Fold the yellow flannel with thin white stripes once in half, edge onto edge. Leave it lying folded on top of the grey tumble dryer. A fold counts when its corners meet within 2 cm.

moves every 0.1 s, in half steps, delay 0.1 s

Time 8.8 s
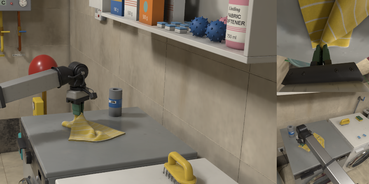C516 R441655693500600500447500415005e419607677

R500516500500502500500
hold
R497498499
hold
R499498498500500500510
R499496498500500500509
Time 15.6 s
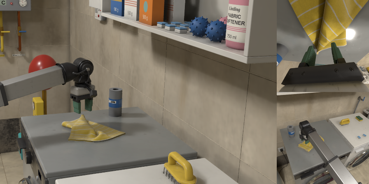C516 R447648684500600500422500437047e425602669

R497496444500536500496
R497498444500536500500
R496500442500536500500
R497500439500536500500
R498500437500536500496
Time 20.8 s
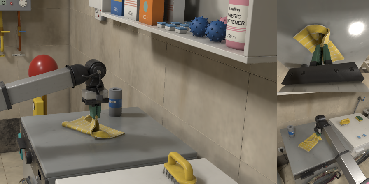C516 R464642654500600500411500455008e441597644

R549514518500464500500
R551522517502464499500
R553532516502466499500
R547544514499470498500
R538550510499476498500
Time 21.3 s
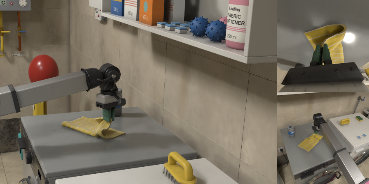C516 R478648659500600500429500429007e454602648

R522544506500486500500
R510532501502494499500
R502516499500498500500
R499504498500498500490
hold
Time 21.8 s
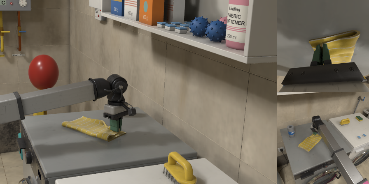C516 R484659661500600500439500421005e460612650

hold
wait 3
R497496499500500500510
hold
hold
hold
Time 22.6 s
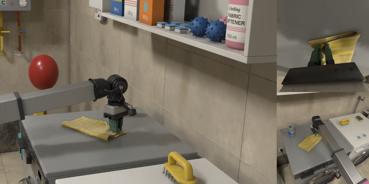C516 R483659661500600500439500421014e460611650

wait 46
R504496507500500500528
R518496522
R525494532500500500537
R526488533
R518472527
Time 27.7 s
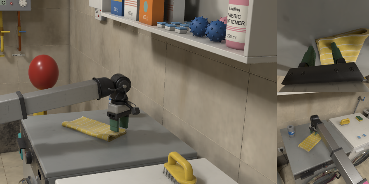C516 R487658665499600500439499421052e463611654

R512452516
R506430503
R506416490
R508412474502500499510
R513422455
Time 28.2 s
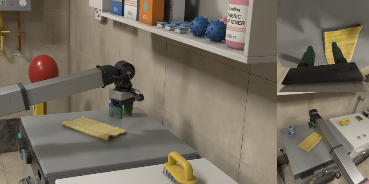C516 R491643667499600500439500421051e467599657

R518444448500500500514
R519472450
R514490464
R505496481
hold
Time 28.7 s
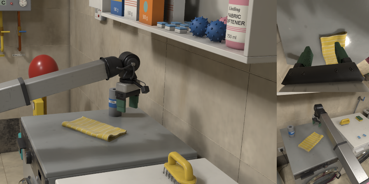C516 R495634657499600500439500421065e471589647

hold
hold
hold
hold
hold
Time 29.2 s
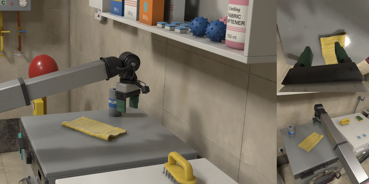C516 R495634656499600500439500421065e472589647

hold
hold
hold
hold
hold
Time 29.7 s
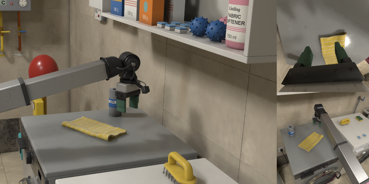C516 R495634656499600500439500421065e472589647

done
